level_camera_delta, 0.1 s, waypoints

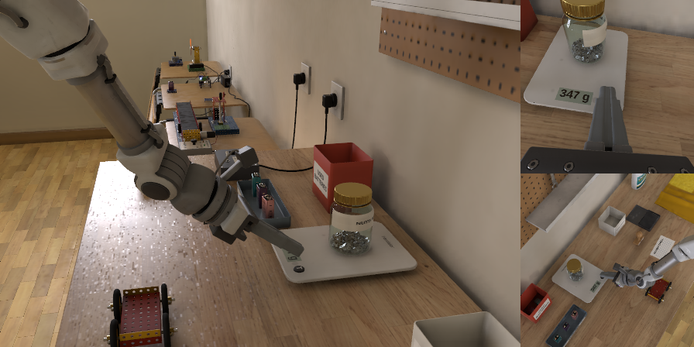R 51 407 720, 76 61 22, 27 0 -96, 0. Camera 466, 0 37 93, 100 0 0

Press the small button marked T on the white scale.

R467449490500499500542
